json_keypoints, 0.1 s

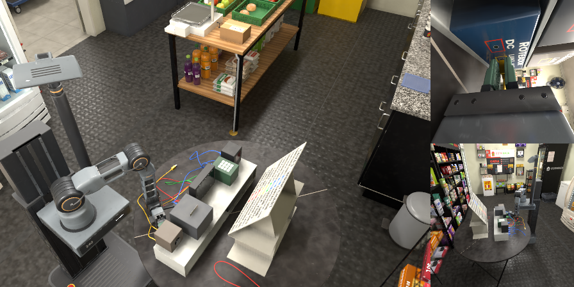R 349 232 52, 90 -42 -5, 5 -1 100, 12. Base. Camera 1055 -322 1535, -42 56 -72, 79 61 1
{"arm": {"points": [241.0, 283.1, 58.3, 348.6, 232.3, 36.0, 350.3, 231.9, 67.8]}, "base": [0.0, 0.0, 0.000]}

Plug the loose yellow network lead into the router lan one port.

{"arm": {"points": [247.7, 282.3, 57.3, 356.2, 232.8, 40.7, 357.3, 232.5, 60.9]}, "base": [0.1, 0.0, 0.000]}
